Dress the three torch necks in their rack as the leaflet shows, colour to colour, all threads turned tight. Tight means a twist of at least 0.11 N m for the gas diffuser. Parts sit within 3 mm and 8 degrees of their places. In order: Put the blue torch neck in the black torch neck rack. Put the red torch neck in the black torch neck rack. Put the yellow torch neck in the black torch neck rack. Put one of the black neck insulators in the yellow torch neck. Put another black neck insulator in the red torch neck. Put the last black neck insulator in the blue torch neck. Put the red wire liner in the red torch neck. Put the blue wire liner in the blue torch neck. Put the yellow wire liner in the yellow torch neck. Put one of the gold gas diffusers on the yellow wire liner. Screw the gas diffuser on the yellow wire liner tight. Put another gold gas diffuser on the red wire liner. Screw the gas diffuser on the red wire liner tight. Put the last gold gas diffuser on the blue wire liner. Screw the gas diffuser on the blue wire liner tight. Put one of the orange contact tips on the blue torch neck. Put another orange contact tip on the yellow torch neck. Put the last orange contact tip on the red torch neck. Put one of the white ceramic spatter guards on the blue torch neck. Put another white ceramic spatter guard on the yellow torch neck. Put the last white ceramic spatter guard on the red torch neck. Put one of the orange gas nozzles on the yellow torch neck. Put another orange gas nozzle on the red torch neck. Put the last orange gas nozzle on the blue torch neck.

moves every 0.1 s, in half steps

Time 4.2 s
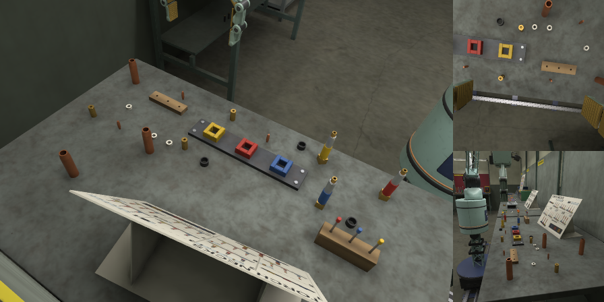C550 R491605436500600500416500554176e589456420

hold
B500504503
B500514511
B500528522
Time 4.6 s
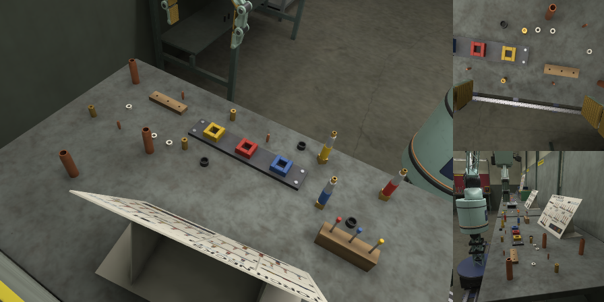C550 R493605431500600499415501552176e590456418

B500541532
B501552540
B503559545
B505562548
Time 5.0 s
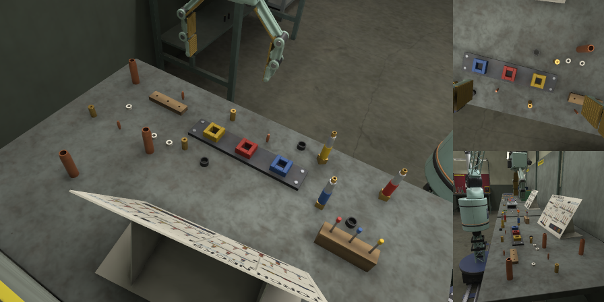C550 R510605395500600500409500542176e606456396

B506560547
B508555543
B509546536
B507534528
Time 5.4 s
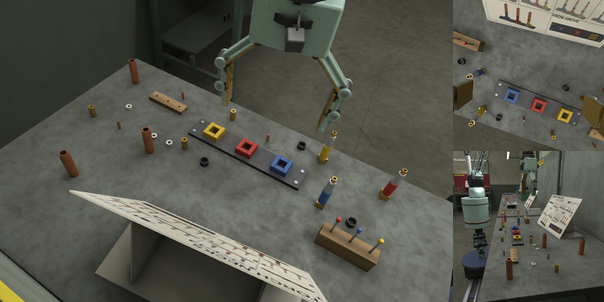C550 R530604358500600501405499531176e627455369

B505521518
hold
hold
hold
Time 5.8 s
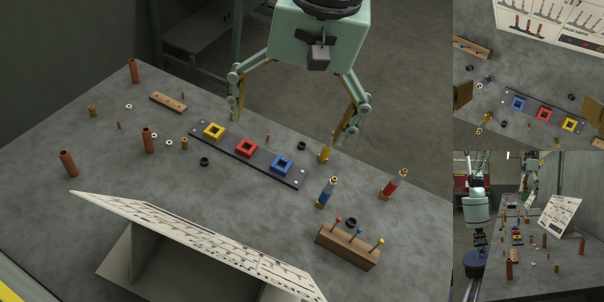C550 R534605353500600501404499529176e633455362

hold
hold
hold
hold
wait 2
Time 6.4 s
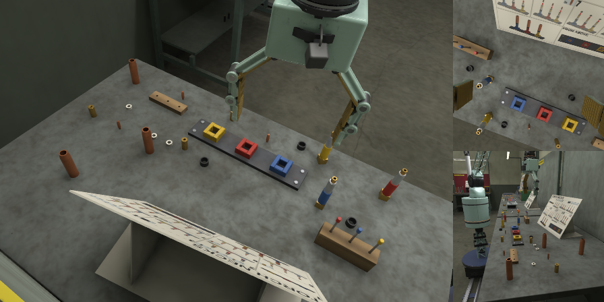C550 R534605353500600500404500529176e632456363

R500498500e506506500
Re508512501
Re511516501
Re511518501
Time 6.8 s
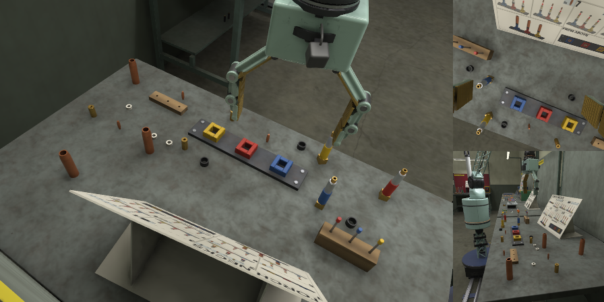C550 R534604352500600500404500529176e634457363

Re511522501
Re514526501
Re515528502
Re515530502
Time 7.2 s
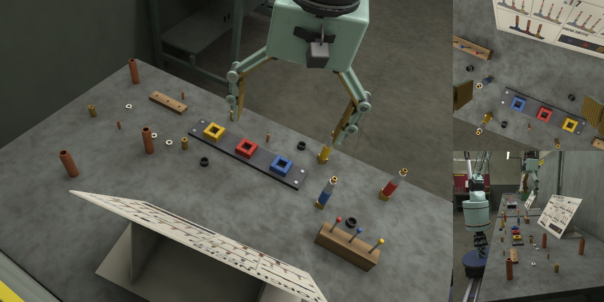C550 R534604353499600500404499529176e637462364

Re514532501
Re514534501
Re514534501
Re514534501
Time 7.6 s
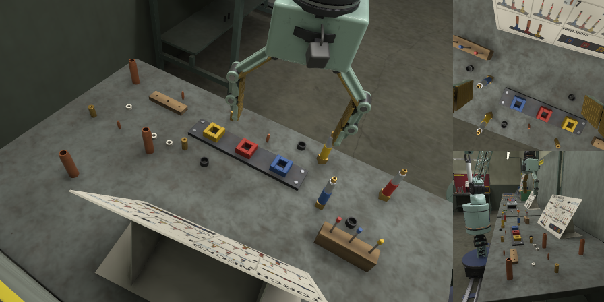C550 R534604352499600500404499529176e640469364

Re513534502
R500502500e511532501
Re508530501
Re508526501
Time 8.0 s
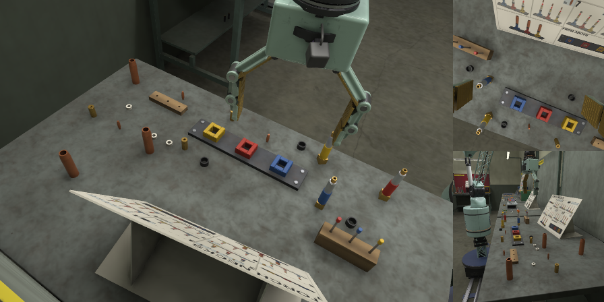C550 R534604352500600500404500529176e643475364

Re506522500
R500502500e503516500
Re503512500
hold
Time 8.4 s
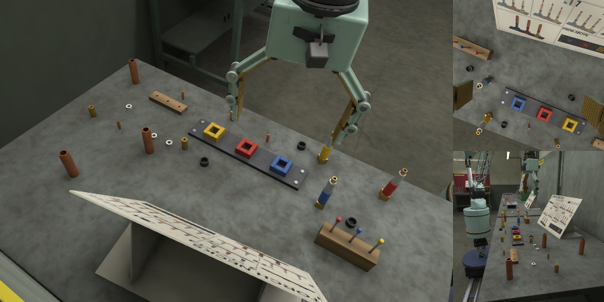C550 R534604352500600500404500529176e644478364

hold
hold
hold
R523520501500508500479
R545540503500516500460
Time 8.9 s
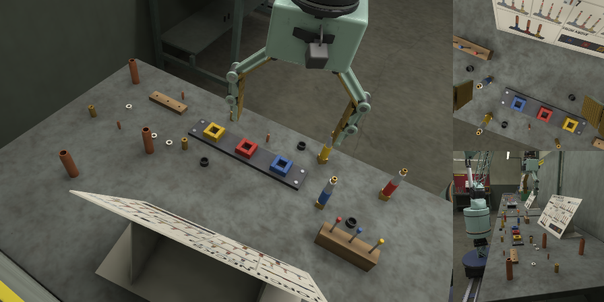C550 R535606353500600500405500531175e644478364

R564554502500520500460
R565556501500520500460
R565554504500522500460
R563552505500522500460
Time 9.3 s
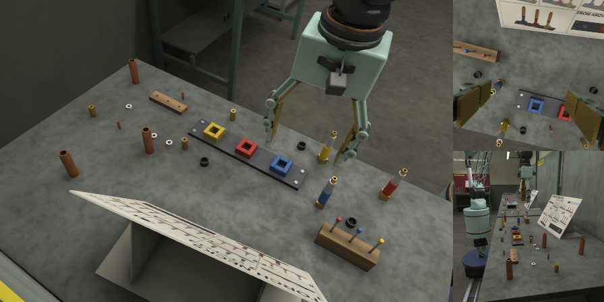C550 R548617353499600500411499545121e651474365

R561554505500522497462
R562552504500522497460
R562552504500522497467
R562550504500522500464
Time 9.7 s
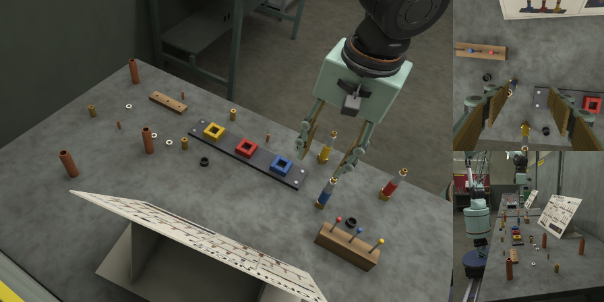C550 R560628354500600500419499559064e654472365

R554544503500520500500
R545536503500516497500
R525522502500508497500
R510512499
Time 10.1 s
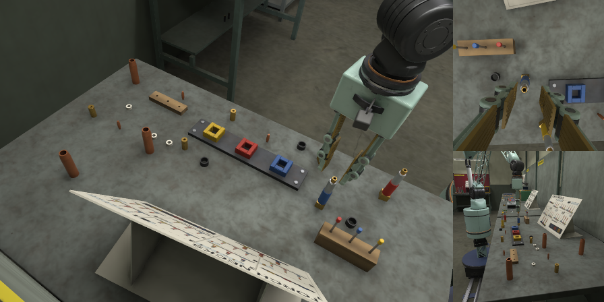C550 R569636354499600500426499568042e656471365

hold
R500502500
hold
hold
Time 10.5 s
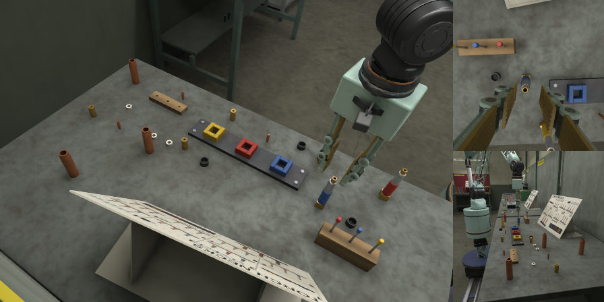C550 R570636354500600500426500567042e656471365

hold
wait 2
R499500501
hold
hold
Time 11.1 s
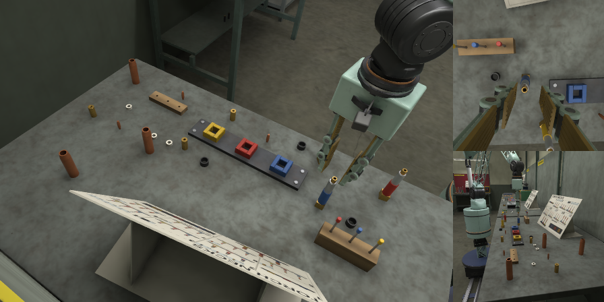C550 R569636355500600500426500567042e655471365

hold
R505518493
R508540488
R506572489
R503588495
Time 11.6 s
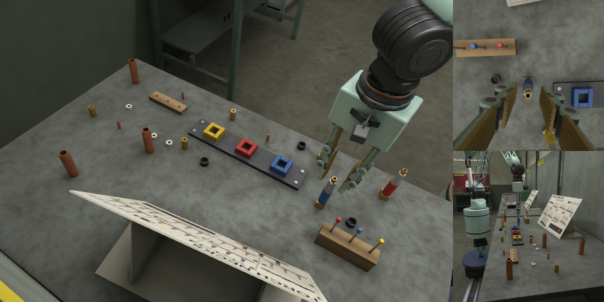C550 R571644353500600501426500567042e651474363

R500582500
R501558501
R500528503
hold
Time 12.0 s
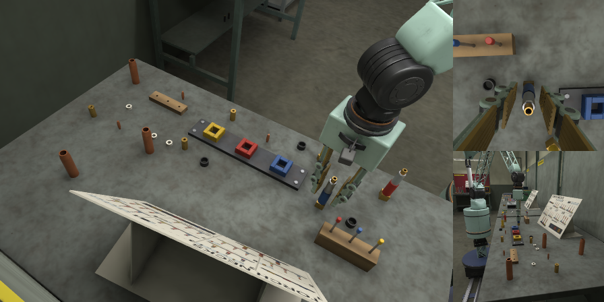C550 R571657353501600501426500567042e643480362

hold
R500500500499500501460
R500502500499500501460
R500500500500500500460
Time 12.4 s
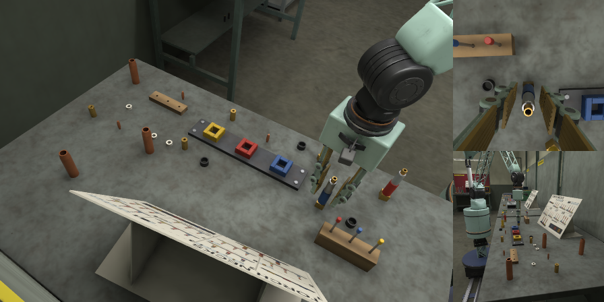C550 R570657353500600500426500567039e643479362

R500498500500500500461
hold
R500500500
hold
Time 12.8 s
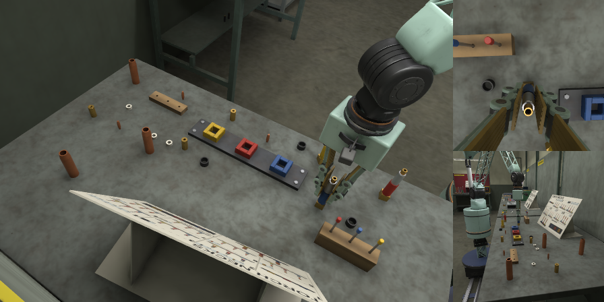C550 R570657353500600500426500567021e643479362

hold
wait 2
R500488500
R501476501
R501468501
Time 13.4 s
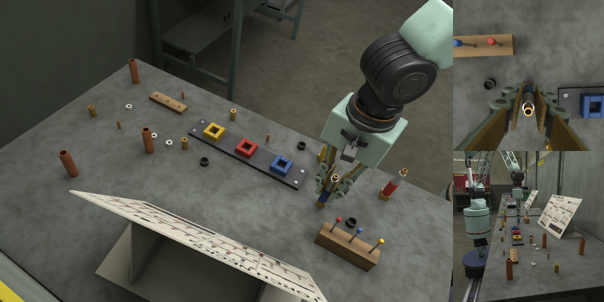C550 R571654353500600500426500567021e645478363

R500468500
R499470499
R499470499
R500480500
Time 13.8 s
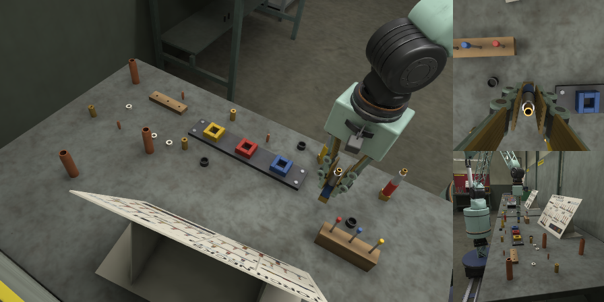C550 R570648353500600500426500567021e649476363

hold
hold
hold
R480496523
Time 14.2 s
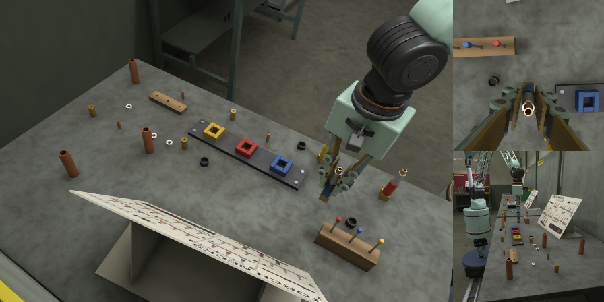C550 R570648353500600500426500567021e649475363

R460492549
R442490570
R434490580
R431490585
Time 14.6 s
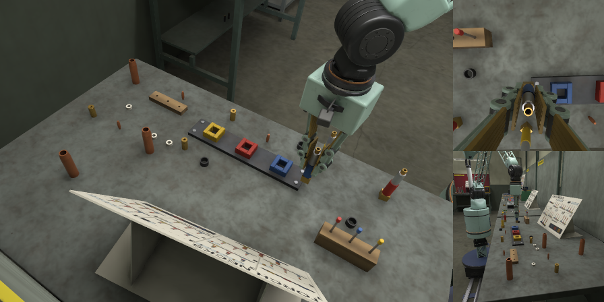C550 R559646368501600499426502567021e644479370

R431494582503498503500
R444498566
R459504547
R477506523
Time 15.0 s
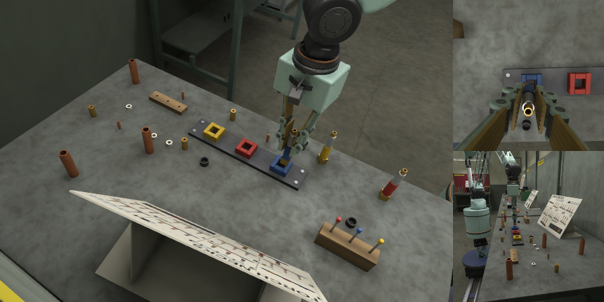C550 R548646380501600499425502567021e637484378

R491506508
R500506500
hold
hold
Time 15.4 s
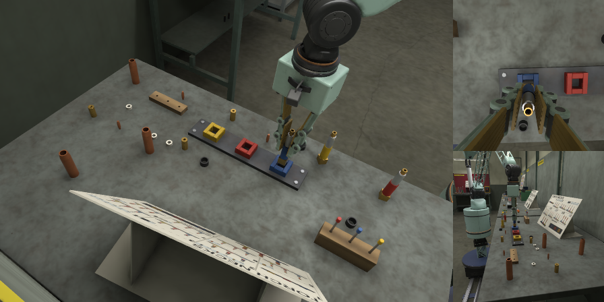C550 R548647380500600500425500567021e636484378

hold
R500502497
R500508497500498500500
R500514497
R500518500
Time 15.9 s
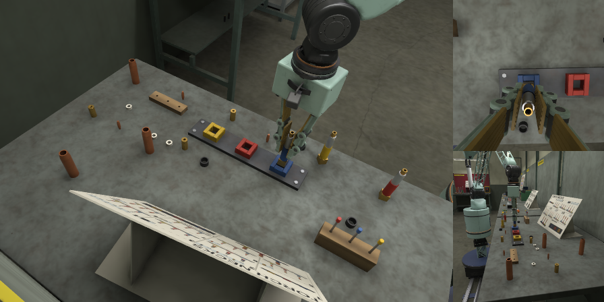C550 R548649380500600500425500566021e635485378

R500524500
R500528500
R500520500
hold
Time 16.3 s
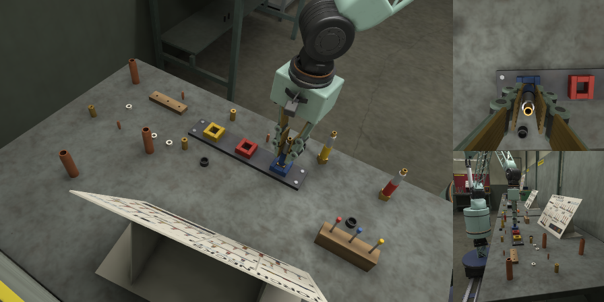C550 R548654380500600500425500566021e633487378

hold
R500500500500500500515
hold
hold
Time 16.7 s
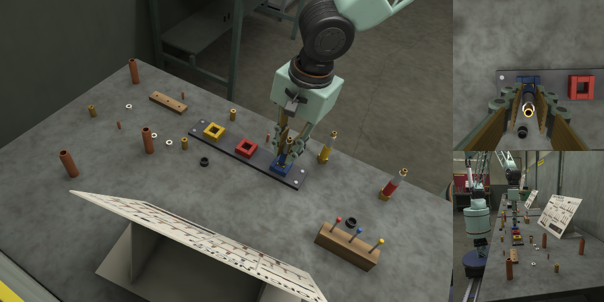C550 R548654380500600500425500566030e633487378

hold
hold
hold
R501470501
R501438504
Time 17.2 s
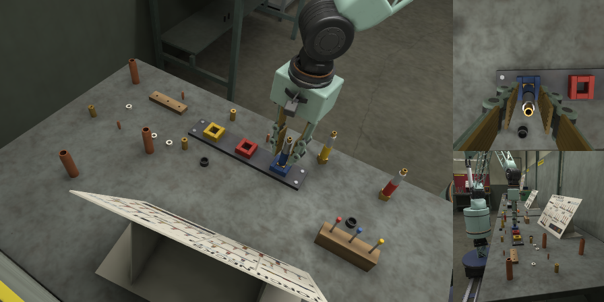C550 R547653380500600500425500566036e634486378

R501406504
R501400501500502500500
R517406495501506499500
R539422490500512497504
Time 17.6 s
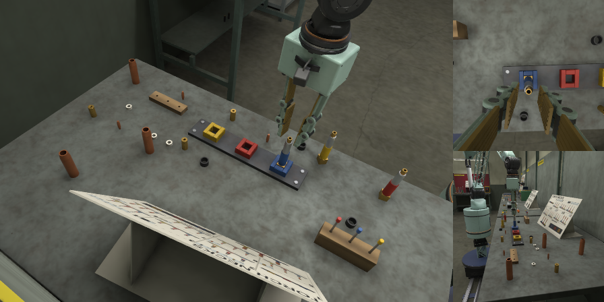C550 R549633380499600500426499567036e645478377

R565460480499522499500
R587492474499532499500
R600508470500536497500
R600506470500538497500
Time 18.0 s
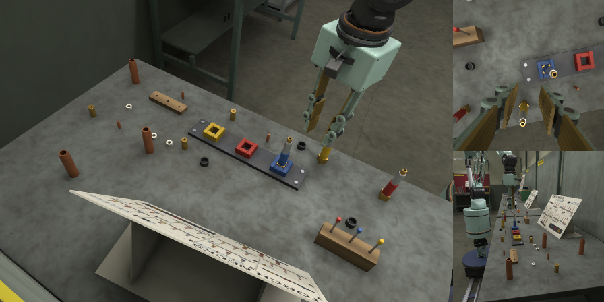C550 R565629376499600500441499581040e658469375

R600504470500538497500
R601506469499538496500
R598508469499536496500
R598508472499536496500
